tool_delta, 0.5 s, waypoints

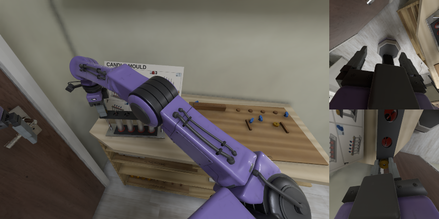R -279 436 450, 0 100 0, 25 0 -97, 26. L -412 320 195, 0 100 0, 83 0 56, 94. Base. Head -34 43. Camera 1426, 0 69 73, 100 0 0

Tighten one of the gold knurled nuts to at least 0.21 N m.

R500499499500500424515 L499499500 B500500500
